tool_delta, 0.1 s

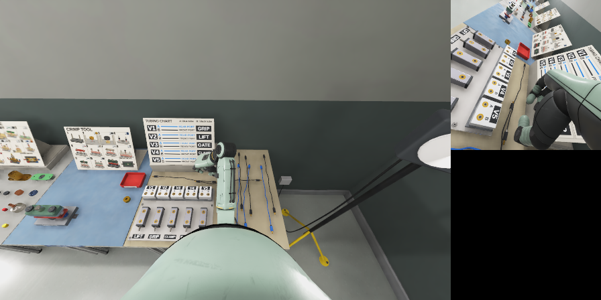R -104 720 459, 7 99 7, -95 4 30, 16, tips 22 32 129, 23 81 130, 8 52 90, -13 48 80. Base. Head 0 49. Camera 903, 0 75 66, 100 0 0

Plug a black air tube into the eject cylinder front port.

R500500500500500500499t500499501i500500500m500500500r500500500 B511500499
